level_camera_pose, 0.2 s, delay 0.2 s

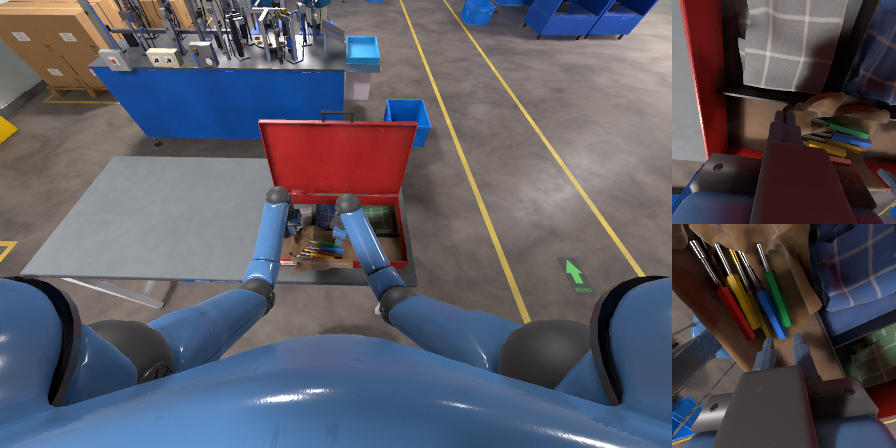R 18 776 414, -8 100 1, 35 2 94, 27. L -175 793 466, 5 100 4, 100 -5 -2, 4. Base. Head 0 58. Camera 1671, 0 85 53, 100 0 0
R505694354492600501535502594027 L456698366505600504600495498004 B500500500 E500500

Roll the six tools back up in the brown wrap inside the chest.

R507694361497600501554501584031 L456698367505600504600495498002
